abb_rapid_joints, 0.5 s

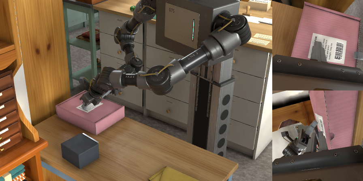R joints -7 50 -65 120 53 -11 114, 402 -266 93, 95 24 -21, -20 -5 -98, 9. L joints 59 -14 -76 53 -48 -21 56, 522 -241 81, 14 -59 -80, -97 -23 0, 0. Torso joints 780. Base. Camera 1425 1277 1109, -55 -68 -47, -78 63 0
T_ROB_R: MoveAbsJ [-6.8,50.4,-64.9,120.0,53.0,-11.5,113.8], vmax, fine, tool0;
T_ROB_R: g_MoveTo 8.6;
T_ROB_L: MoveAbsJ [58.7,-14.2,-76.4,53.0,-48.2,-20.8,56.4], vmax, fine, tool0;
T_ROB_L: g_MoveTo 0.0;
Set_torso [779.5];
Set_base [0.0,0.0,0.0];

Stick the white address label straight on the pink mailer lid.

T_ROB_R: MoveAbsJ [-8.8,51.7,-65.1,121.8,54.0,-11.1,113.0], vmax, fine, tool0;
T_ROB_R: g_MoveTo 9.3;
T_ROB_L: MoveAbsJ [57.8,-13.5,-75.9,58.0,-49.7,-24.3,59.3], vmax, fine, tool0;
